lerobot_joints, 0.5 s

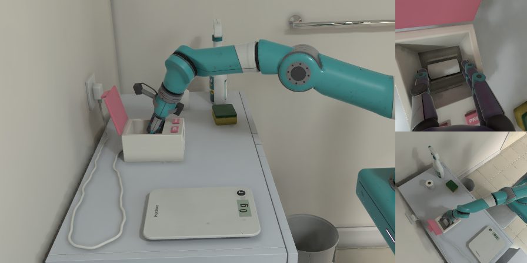R joints 18 65 34 -29 61 70, 671 -244 855, 41 -32 -85, -22 -94 25, 61, tips 0 -68 121, 10 7 130, -10 8 131. Torso joints 450. Camera 549 817 1320, 0 -91 -41, -100 1 -3
{"j1.pos": 18.3, "j2.pos": 65.2, "j3.pos": 33.9, "j4.pos": -29.2, "j5.pos": 60.6, "j6.pos": 70.5, "grip.pos": 58, "thumb_x.pos": 0.0, "thumb_y.pos": -67.6, "thumb_z.pos": 120.7, "index_x.pos": 9.7, "index_y.pos": 7.3, "index_z.pos": 130.4, "middle_x.pos": -9.7, "middle_y.pos": 8.3, "middle_z.pos": 130.5, "t1.pos": 450.1}

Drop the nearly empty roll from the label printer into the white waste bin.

{"j1.pos": 18.2, "j2.pos": 69.4, "j3.pos": 28.2, "j4.pos": -29.3, "j5.pos": 62.5, "j6.pos": 69.4, "grip.pos": 71, "thumb_x.pos": 0.0, "thumb_y.pos": -75.7, "thumb_z.pos": 115.9, "index_x.pos": 9.7, "index_y.pos": 11.8, "index_z.pos": 131.0, "middle_x.pos": -9.7, "middle_y.pos": 12.6, "middle_z.pos": 131.3, "t1.pos": 449.9}
